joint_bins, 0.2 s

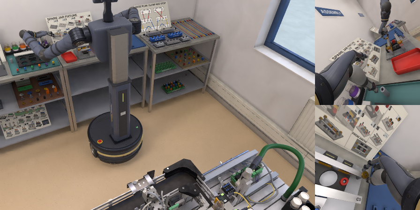R joints 87 30 -108 111 -138 78 -78, 525 -82 88, 0 0 -100, 99 -15 0, 1, tips 2 37 124, 29 59 126, 6 45 69, -10 42 62, -22 41 56. L joints 38 39 -6 62 102 -91 -77, 582 329 143, 15 -48 -86, -25 83 -50, 96, tips 15 12 123, 21 -106 124, 4 -106 125, -13 -107 122, -28 -104 102. Torso joints 737. Base. Camera -1597 701 1247, 61 -45 -65, -53 -84 8

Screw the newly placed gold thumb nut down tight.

128 128 128 128 128 128 128 1 129 126 129 127 130 128 128 128 128 128 128 128 128 128 128 128 128 128 128 128 128 128 255 128 128 128 128 128 128 128 128 128 128 128 128 128 128 128 128 128 128 128
